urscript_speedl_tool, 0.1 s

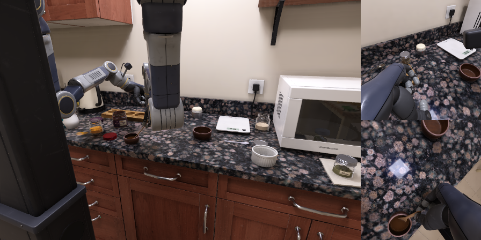R -155 315 802, -63 77 9, 76 63 -15, 0, tips 15 40 124, 16 55 125, 6 45 63, -10 42 56, -22 41 51. L -161 258 929, 47 83 -30, -53 0 -85, 22, tips 17 -21 106, 17 -72 108, 6 -44 74, -10 -41 66, -22 -39 59. Base. Camera 409, 0 35 94, 100 1 0

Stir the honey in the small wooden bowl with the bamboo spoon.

speedl(in_tool([0.007, -0.038, 0.027, 0.00, 0.00, 0.00]), a=5) # right
rq_move(254) # right
set_thumb([0.000, 0.000, 0.000]) # right
set_index([0.000, 0.000, 0.000]) # right
set_middle([0.000, 0.000, 0.000]) # right
set_ring([0.000, 0.000, 0.000]) # right
set_little([0.000, 0.000, 0.000]) # right
speedl(in_tool([0.000, 0.000, 0.000, 0.00, 0.00, 0.00]), a=5) # left
rq_move(196) # left
set_thumb([0.000, 0.000, 0.000]) # left
set_index([0.000, 0.000, 0.000]) # left
set_middle([0.000, 0.000, 0.000]) # left
set_ring([0.000, 0.000, 0.000]) # left
set_little([0.000, 0.000, 0.000]) # left
set_base([0.000, 0.000, 0.00])
